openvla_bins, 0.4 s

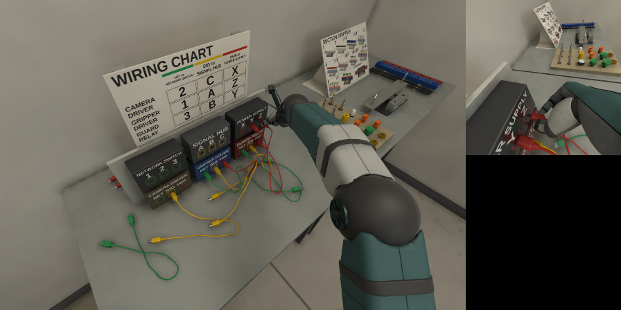R 124 -117 816, -61 21 77, 75 -18 64, 3, tips 16 34 124, 16 59 126, 7 45 63. Base. Head 53 49. Camera 698, 0 -66 -75

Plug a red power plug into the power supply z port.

127 127 129 128 127 128 0 129 130 127 128 125 126 128 128 128 128 128 128 128 128
